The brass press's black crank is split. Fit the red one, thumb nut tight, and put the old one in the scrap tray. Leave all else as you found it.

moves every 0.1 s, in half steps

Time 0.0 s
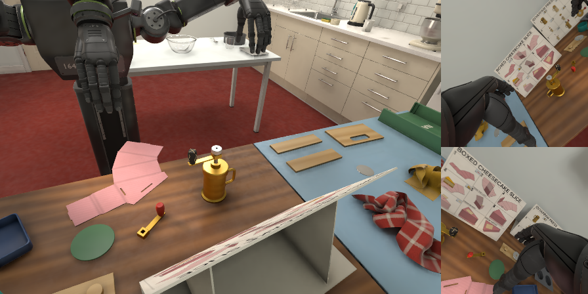C536 R453553358500600500535500406081t513490603i518589604m503589605r489590602l476588586e368510377 L517540415500600500465500594081t513510603i518411604m503410605r489410602l476412586e508517510

R496498502 L496498502
B501504500
B504514500
B508527500
R508502501 B511538499
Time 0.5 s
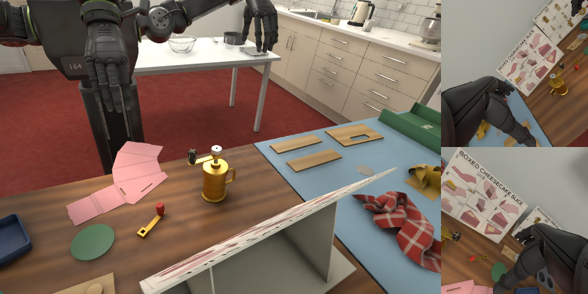C536 R459553358500600500535500406081t513490603i518589604m503589605r489590602l476588586e374510377 L523540416500600500465500594081t513510603i518411604m503410605r489410602l476412586e514517510

B513546499
B515550499
B515550500
B513545500
B510536499
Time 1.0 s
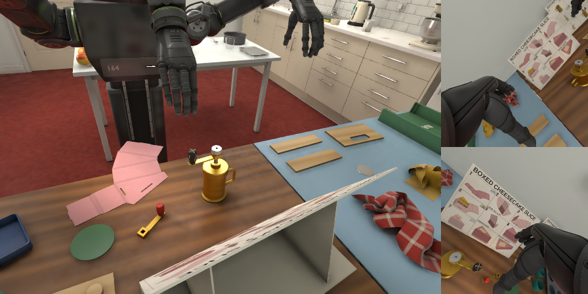C536 R487553360499600500534500406081t513490603i518589604m503589605r489590602l476588586e399510379 L552541418499600500466500594081t513510603i518411604m503410605r489410602l476412586e540517512

B507524499
B503511500
hold
hold
hold
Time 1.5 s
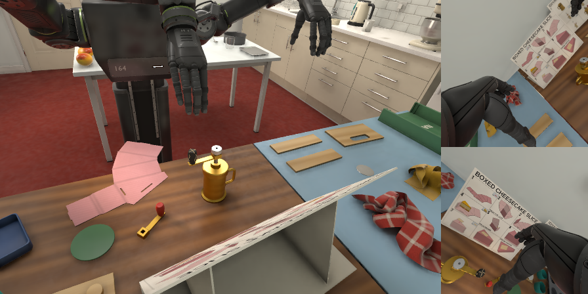C536 R490553360500600500534500406081t513490603i518589604m503589605r489590602l476588586e405510379 L554540418500600500466500594081t513510603i518411604m503410605r489410602l476412586e546516512

hold
L506502501
hold
hold
hold
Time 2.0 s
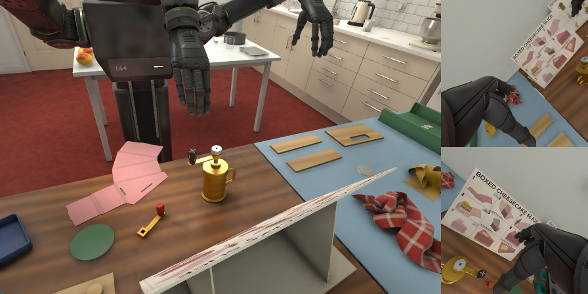C536 R491553360500600500534500406081t513490603i518589604m503589605r489590602l476588586e406510380 L555540418499600500466500594081t513510603i518411604m503410605r489410602l476412586e546517512

hold
hold
hold
Li499500500m500504500r500501500
Li498500500m500524497r500515501l500505502
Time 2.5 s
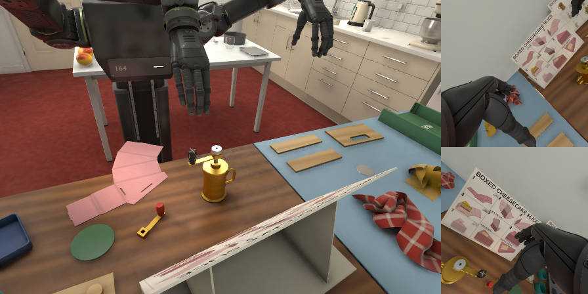C536 R491553360500600500534500406081t513490603i518589604m503589605r489590602l476588586e406510380 L556540418499600500466500594081t513510603i517411604m503413605r489411602l476412586e546517512

Li496500500m501545480r500540492l503528506
Li496500500m501545466r502553468l506550491
Lm501527462r502539454l506548467
Lm500510476l502527462
Lr501501483l501505474
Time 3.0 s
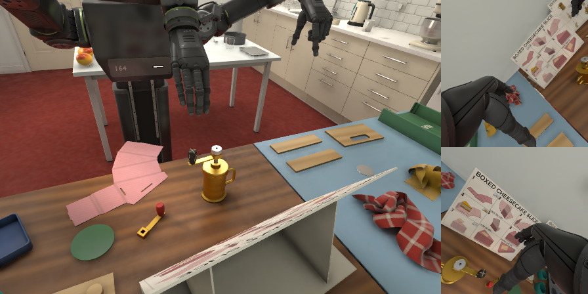C536 R491553360500600500534500406081t513490603i518589604m503589605r489590602l476588586e406510380 L555540418500600500466500594060t513511603i513412604m505463564r491467558l482469557e546517512

Lm501501497l500499492
Lr500500498l501500498
Rr500499500 Lr500500499l501500497
Ri501500500r500485501l500495502 Ll500499498
Ri502500500m501500500r501459492l503472506 Ll500500499
Rm502500500r502447467l506450491 Ll500500499
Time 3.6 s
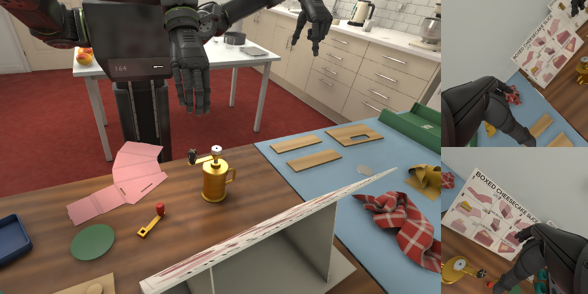C536 R491553360500600500534500406081t513490603i519589604m504589605r490572603l477579589e406510380 L555540418500600500466500594060t513511603i513412604m506464563r492466556l482467551e546517512

Rr502462457l506452467
Rr501485466l501474462
Rl501495475
Rr500499494l501501490
Rr500500496l501500496
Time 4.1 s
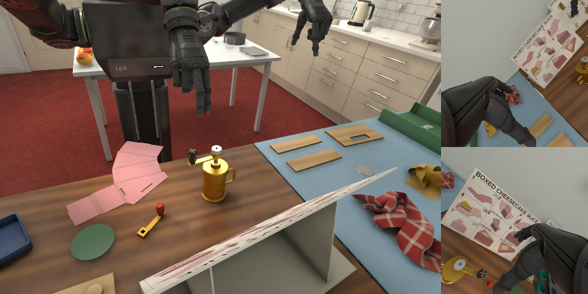C536 R491553360500600500534500406081t513489603i520589604m505589605r491533559l482533553e406510380 L555540418500600500466500594060t513511603i513412604m506464563r492466556l482468550e546517512

Rr500500498l501500498 L496504497498500504500
Rr500500499l500500499 L494522485492502517500
Rr500500499 L490550463484504536500
L480578436475506557500
L463604408467508576500
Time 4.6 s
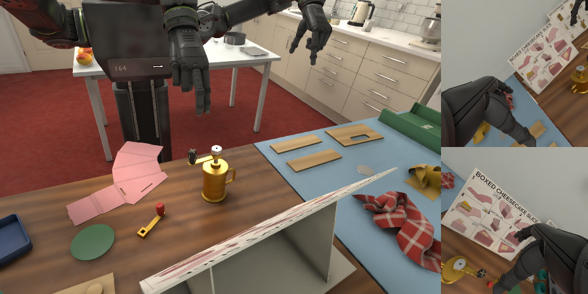C536 R491553360500600500534500406081t513489603i520589604m505589605r491533556l482533550e406510380 L554547413484598494467501594060t513511603i513412604m506464563r492466556l482468550e550524510

L438616383465510591500
L409620364465510597500e543664408
L384614357470510598500e527666392
L367598363475508592500e510646386
L365580379483508579500e497622394
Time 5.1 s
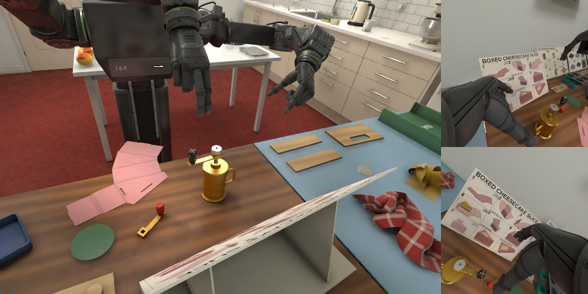C536 R491553360500600500534500406081t513489603i520589604m505589605r491533556l482532550e406510380 L536568387429566478473503596060t513511603i513412604m506464563r492466556l482468550e558554493

L380558408489506560500e489594411
L414536438495504541500e488564437
L450518468
L476506487
hold
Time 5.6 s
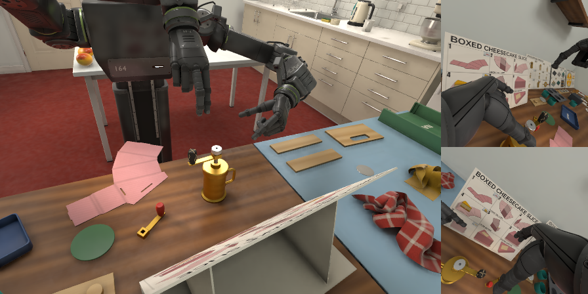C536 R491553360500600500534500406081t513489603i520589604m505589605r491533556l482532550e406510380 L520575374412543478475499597060t513511603i513412604m506464563r492466556l482468550e557567481

hold
hold
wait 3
L494496503
hold
hold
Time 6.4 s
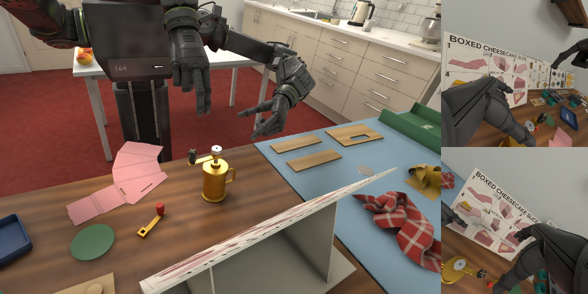C536 R491553360500600500534500406081t513489603i520589604m505589605r491533556l482532550e406510380 L519575374412542478475499597060t513511603i513412604m506464563r492466556l482468550e557567481

hold
hold
R490506497505496491500t500505501i500492501m500494500e479502492 L496502502t500495501i500506501
R481514492510492481500t500511501i500486501m500489500e453512481 L494506501t500489501i500511501
R472524487517486472500t500511501i500486501m500488500 L492510501t500488501i500512500
R466528484520484465500t500513500i500489500m500488500 L490512499t500487500i500508499
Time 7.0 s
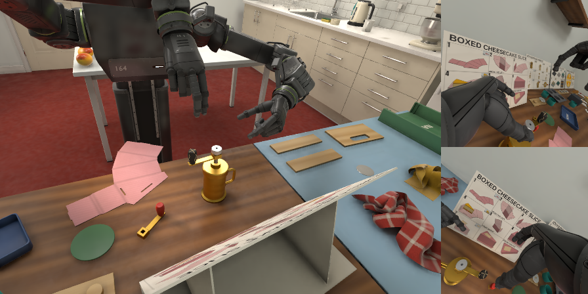C536 R489555359507600504538501407066t513499605i520576606m505580605r491533556l482532550e400512377 L519576374412542478475500597045t513501605i513424606m506464563r492466556l482468550e557567481

R464532484522482463500t500512500i500490500m500488500 L488516499498500500500t500488500i500508499
R464532484522482461500t500506500i500496500m500493500 L488520499t500494500i500505500
R466534484522482461500t500505500i500496500m500495500 L488522499t501480498i501522498m500500498r500500498l500499499
R466534484522482461500t500505500 L486524500t500497500i500503500m499500500r499500500l500500501
R466536484522482461500t501519497i500491498m500492498r500501498l500500498 L486526498t500487498i501513498m500500499r500500499l501500500
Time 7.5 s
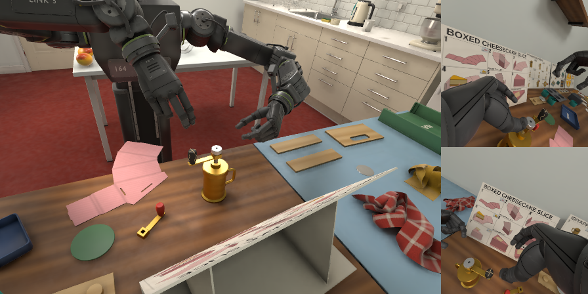C536 R484562356530593521550504413045t513510605i520567606m505568605r491533556l482532550e382524371 L517580373412542477475500597017t513482604i513441605m505464562r492466555l482467549e556569481

R466536484522482461500t500501500i500499500m500499500r500501500l500500499e424574489 L486528498t499506501i499492501m500500501r500500501l500500501
R468542486522484461500t500497500i500502500e429576494 L486526500
R472546487522484461500r500500501l500500501e439580497 L488522499t500507501
R481562494520484463500m500501500e456584499 L488520499t500503500i500497500
R494576503518486468500e470582500 L490518499
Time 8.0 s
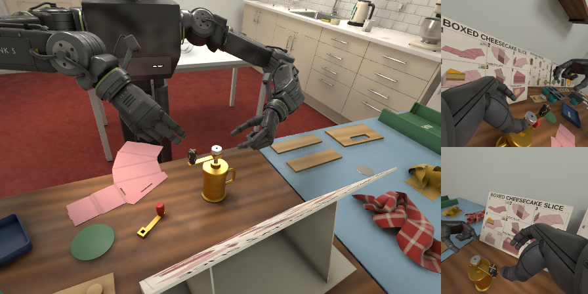C536 R479570354549578539560502420042t513512604i520567605m505567605r491534555l482533550e369539369 L515585373412542477475500597026t513487605i512434606m505464562r492466556l482467550e555571480

R507580511511492476500 L492516499
R516572518507496487500 L494510501
R514548518
L496502502
hold
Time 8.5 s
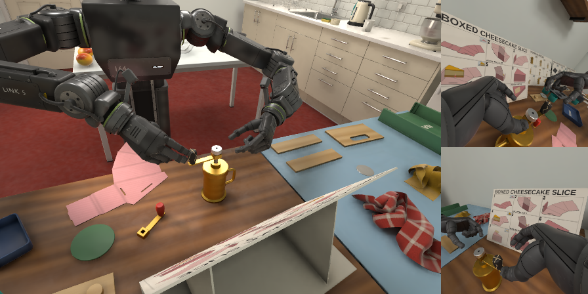C536 R482582356554571545564500423042t513512604i520567605m505567605r491534556l482533550e368548369 L514588373412542477475500597027t512488605i513433606m505464562r492466556l482467550e555572480

hold
R498500502
hold
R500500502 L496500500
R509510507 L484508498
R518522516 L469518494
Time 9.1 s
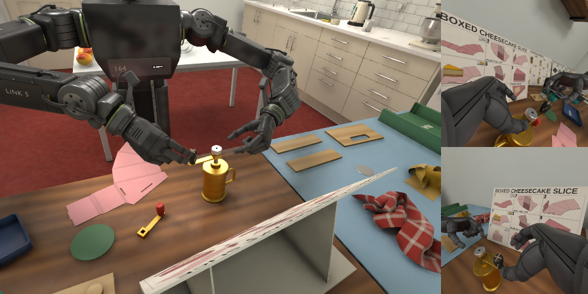C536 R483583357555571545564500423042t513512604i520567605m505567605r491534556l482533550e369549369 L513588372412542477475500597027t512488605i513433606m505464562r492466556l482467550e555573479

R527534523 L452524490500498498500
R531540526 L444524487
R529538527 L444518489
R525532523 L450512490
R516520516 L465504494
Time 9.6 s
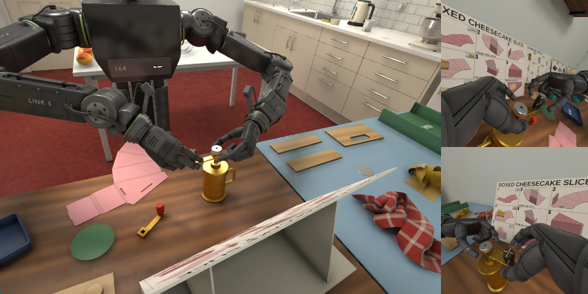C536 R488590361554571545564500423042t513512604i520567605m505567605r491534556l482533550e374553368 L503593370413543477474500597027t512488605i513433606m505464562r492466556l482467550e554575476

hold
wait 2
R498500502
hold
Rt500503500i500497500m500497500l501500500 Lt500496500i500503500
Rt500506500i500495500m500492500 L492500501t500494500i500505500
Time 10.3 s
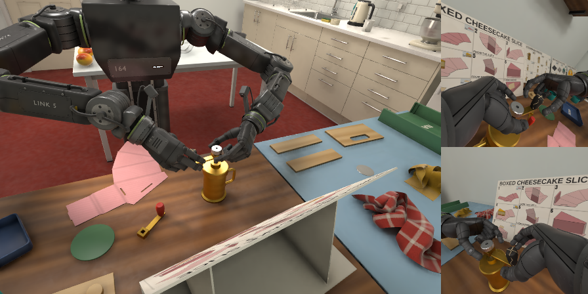C536 R489592362555571545564500423041t513512604i520566605m505566605r491534556l482533550e375554368 L502593369413543477474500597026t513487605i513434606m505464562r492466556l482467550e553575475

Rm500495500 L488500499500502502500t500494500i500505500
Rt500504500i500495500m500495500 L484500498t500495500i500506500
Rt500504500i500495500m500496500 L484498498t500495500i500506500
L488498497t500496500i500506500
Rt500499500i501500500m500499500 Lt500495500i500506500
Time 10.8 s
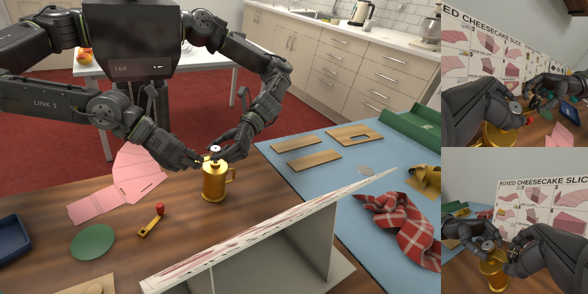C536 R489592362554571545564500423026t513519604i520558605m505558605r491534556l482533550e375554368 L500593369412542477475500597013t513479605i513443606m505464562r492466556l482467550e553576473

Rt500510498i500495499m500495499r500500499l500500499 Lt500495500i500506500
Rt500501500i500499500m500499500r500499500l500501500 Lt500500499i500506500
Rt500506499i499496499m500497499r500500499 Li501506500
Rt500498501i500501501m500502501r500500501l500500501 Lt500501500i501507500
Li501507500
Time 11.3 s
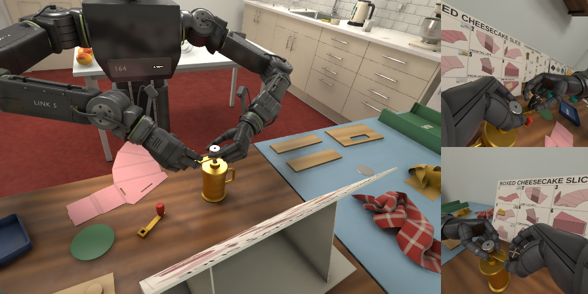C536 R489592362554571545564500423019t513524604i519555605m505555605r492534555l482533550e375554368 L500593369412542477475500597009t513479604i513451606m505464561r492466556l482467550e553576473

Rt499498501 Lt500499500i500504499
Rt499499500m500501500 Lt501481494i503519491m500499500r500500499l501500499
Lt504464484i507533478m500500498r500500497l501500498
R496498502 Lt506456474i509538468m500500497
R494496503t500501500 Li507534472m500500498l501500498
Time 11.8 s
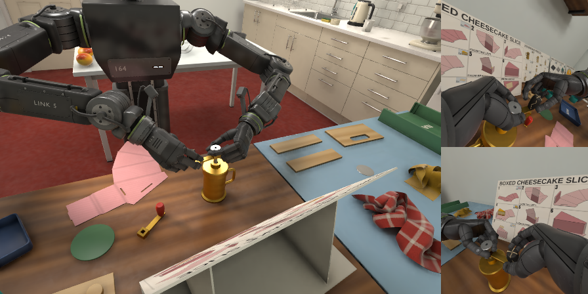C536 R489592362554571545564500423024t512521604i520557606m505557605r492534556l482533551e375554368 L500593368412542477475500597001t514475603i515460602m505462557r492466553l482467549e553576473

L496496502t504465481i505525482m500499498r500500498l501500498
Lt502472488i504519489r500500498
R497498504 Lr500500498l500500498
Lt502471487i504521488m500501499r500500498l500500498
hold
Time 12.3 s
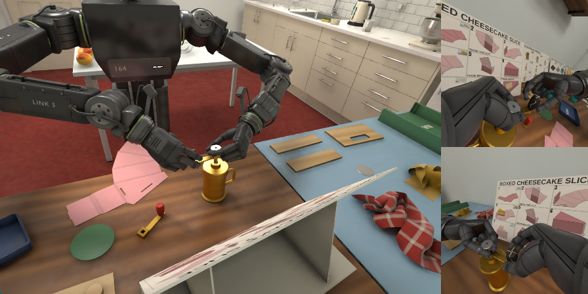C536 R489591362555571545563500423023t512521605i520557606m505557605r492534556l482533551e375554368 L499593369412542477475500597002t513474603i515459603m505460555r492466551l483467546e553576473

Li505523486m500501499r500500498l500500498
hold
hold
L500500502502484498500t504473488r500499499l500499499
L500500502502470498500
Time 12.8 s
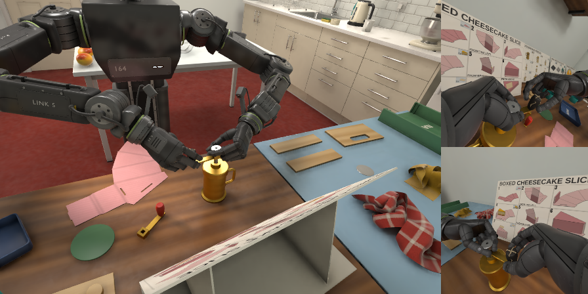C536 R489591362555571545564500423023t513521605i520557606m505557605r492534556l482533551e375554368 L499593368412542476473500596001t513473603i515459603m505460554r492466549l482467544e553576473

L496498502500460500500
L494496503498458500500
L496496500498454500500t504470486i505524485m500502499r499499499l500499499e474558517
L498496500498452500500t505467482i506527481
Rm500499500 L500496500498450500500t505464479i507530477
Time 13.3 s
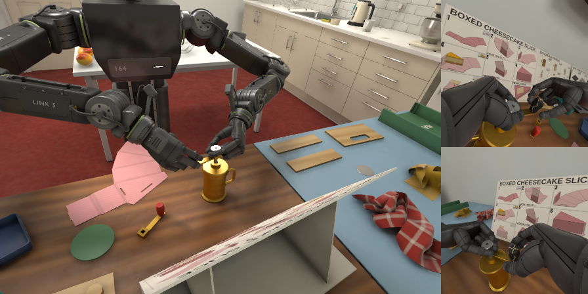C536 R489591362554571545564500423024t513521605i520557606m505558606r492534556l482533551e375554368 L500593368423543453448499586000t513472602i515459603m505461553r491465547l482465543e551581477

L500496500498448500500t506463477i508531475r500499499
L500496500498448500500i507530476
Rm500497499 L502496500498448500500i507530477
Ri500499499m500495498 L502498500500448500500e437574481
Rm500493498 L502498500500448502500
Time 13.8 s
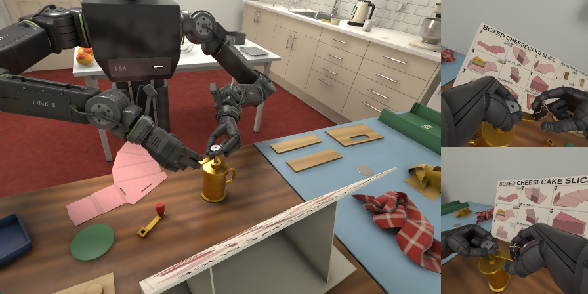C536 R489591362555571545564500423026t513521605i520558606m506561606r492534556l482533551e375554368 L500593367442542431423500564000t513472602i515461602m505460552r491464547l482465542e540596477

L502498500500448500500i507528479
L500498500500450500500
Rm500494498 L500498502500450500500
L498498502500452500500
Rm499495498 L498498502500464500500e436540469
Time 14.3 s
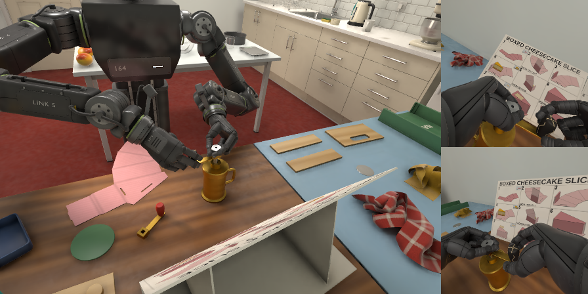C536 R489591362554571545564500423022t513522605i520557605m506556605r492534556l482533551e375554368 L502593366468542415407500536000t515472602i515462602m505461552r491464547l482465542e527608471

hold
Rm499499500
hold
Rm500501501
hold
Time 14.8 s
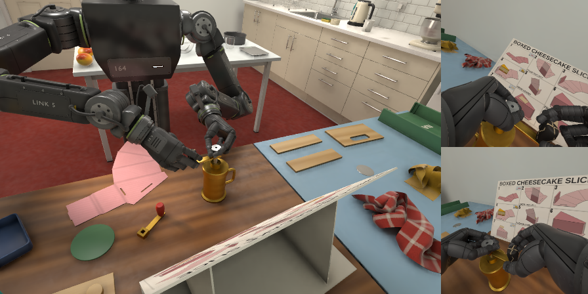C536 R489591362555571545564500423021t513522605i520557605m505554604r492534556l482533551e375554368 L502593366475542413404500527000t514472602i515462602m505461552r491464547l482465542e522611469

Rm501501501 L498498502t503471485i504521486m500501501
Rm501502500 L499498508t501489496i502508496m500500501e492506503
L502496514502500500500t500501500i500500501e489508509
L502494518505504495500t500501500i500499500e491508511
L504488518511512489500t500501500e511494507
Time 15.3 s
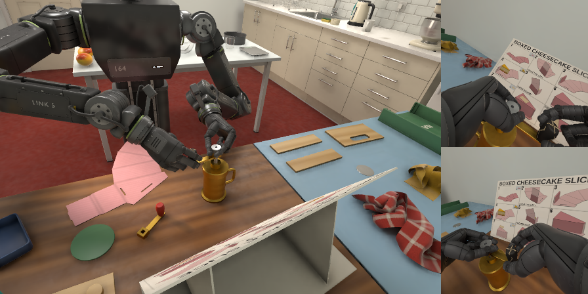C536 R489591362555571545564500423022t513522605i520557605m506557605r492534556l482533551e375554368 L502593367475543413404501528003t514475602i514458604m505461552r491464547l482465542e521612470

L504484514521524477500t500501500i500500499
L505480507530534468500t500505500i499491500m500501502r500500501l500500501
L500476502538544461500t499512501i498480501m500501504r500502505l500501502e588424461
L498476498541548457500t499516502i499476501m500501505r500501504l501502505e623374451
L500476500545550454500t499511502i499481501m500502506r500502504l500501503e629346448
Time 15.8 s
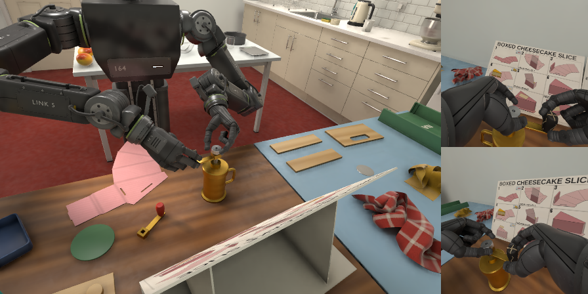C536 R489591362555571545564500423023t513522605i520557605m506557605r492534556l482533551e375554368 L502590369468564430414512550023t513486604i513440604m505462556r492466550l482466545e533602466

L504478500547550454500t500502501i500494501m500501506r500500504e613338450
L506480501547550454500t500496500i500502501r500500504l500500501e583348454
L504478502547550454500m500500502e559360453
L502478500547550454500l500500501e540368451
L500476500547550454500l500500501e524372447
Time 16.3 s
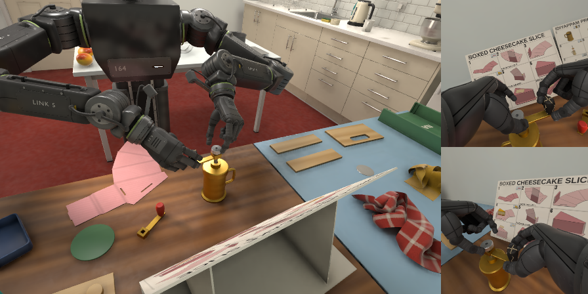C536 R489591362555571545564500423023t513522605i520557605m506557605r492534556l482533551e375554368 L502587369475590464441515579025t513487604i513435605m505463562r492466555l482467547e550573456

L498478498545550454500l500500501e512374446
L498478498543548457500l501500501e504380451
L498482498536540463500l501500501e495400456
L498484500529532470500l500500501e490420463
L498490500518520482500l500500501e493450479
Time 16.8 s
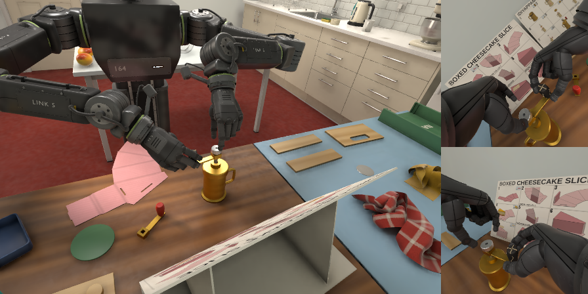C536 R489591362555571545564500423023t513522605i520557605m506557605r492534556l482533551e375554368 L502584370496600495470503595025t513486604i513436605m505463562r492466555l482467549e552551447

Ll500500501
L498496502
hold
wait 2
Li500499500m500500501
Lt499505501i501492501m500500510
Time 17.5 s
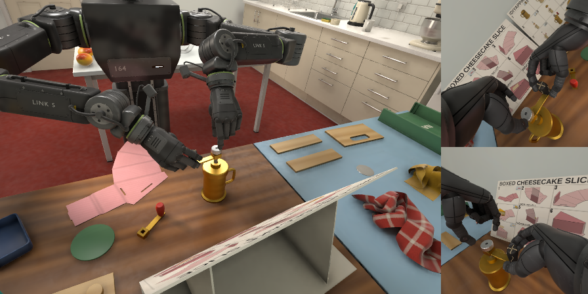C536 R489591362555571545564500423023t513522605i520557605m506557605r492534556l482533551e375554368 L503584370500600500475500597025t513486604i513435605m505463562r492466555l482467550e551548446

Lt499514501i504485501m499489529
Lt500521500i505479499m499463540
Lt500519498i505485498m500451531
Li504490498m501464514
Lm501477502
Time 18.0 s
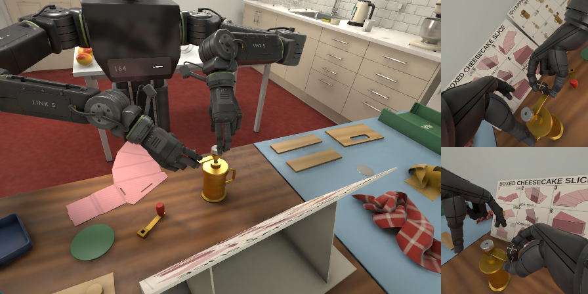C536 R489591362555571545564500423023t513522605i520557605m506557605r492534556l482533551e375554368 L503584370499600500475500597080t512509604i519413605m504420606r492466555l482467550e551548446

hold
hold
Re504500500 L496500502502542498500t500495501i500508501m500508499e511476521
L494500503502582498500t500489501i500514501m500512499
L497498504502616500500t500487501i500514501m500511500
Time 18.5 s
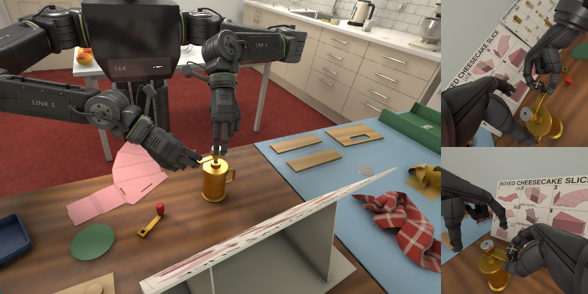C536 R489591362555571545564500423023t513522605i520557605m506557605r492534556l482533551e375554368 L502584370500600501485499599080t512508604i520416605m505415605r492466555l482467550e552546448

L500496504500628502500t500487500i500511500m500511500e516500532
L502496502498632502500t500488500i500512500m500512500
L502496500496634502500t500487500i500511500m500512500
L500504500497636504500t500494500i500501500m500502500e484520464
L498514500498636504500t502479496i499508498m500508498r500500499l500500499
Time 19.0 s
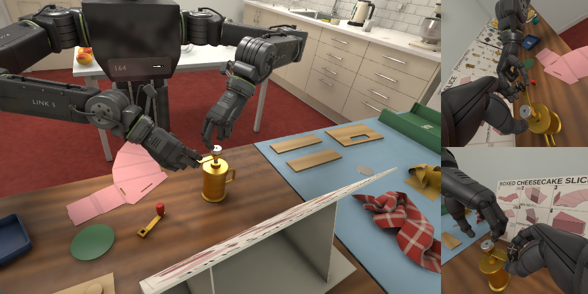C536 R489591362555571545563500423023t513522605i520557605m506557605r492534556l482533551e375553368 L503584370502600502572497569040t512487605i520435606m505434605r492466555l482467550e553547450

Re500502500 L496522500498636504500t500498500i500502500m500504500r500501500l500500501e461504426
L496526500498630504500t501493499i500506499m500506499l501500500e456482419
L498526500498596504500t499506501i500499500m500500501r500500501e462474436
Re500500500 L498524502e475480461
L498518502i500498501
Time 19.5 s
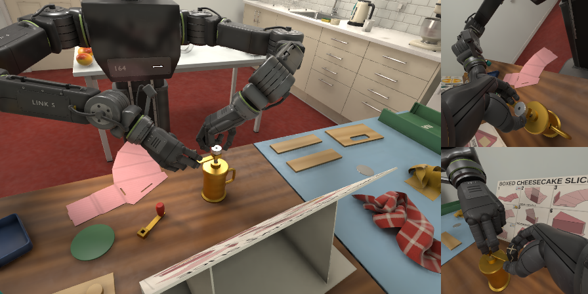C536 R489591362555571545563500423023t513522605i520557605m506557605r492534556l482533551e375553368 L502590370500600501600500501031t513482604i520438605m505438605r492466555l483467550e547546438

hold
hold
hold
hold
Lt500496500i500506499m500505500
Re502502500 L500498502500496498500e500490498
